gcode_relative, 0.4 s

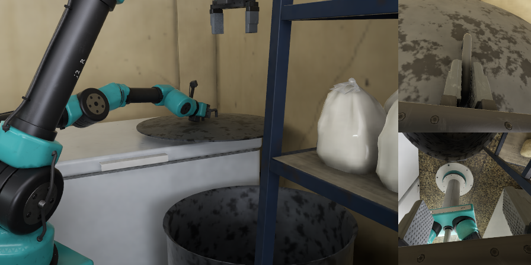R 599 -259 1272, 0 0 -100, 0 -100 0, 94. L 1033 214 947, 94 10 -34, 11 -99 0, 12. Camera -303 -937 1261, 73 65 -22, 66 -75 -3

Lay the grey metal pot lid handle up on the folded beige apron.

T2 G91 G1 X-0.3 Y-0.4 Z-5.2 A0.0 B0.0 C0.0 S0.0
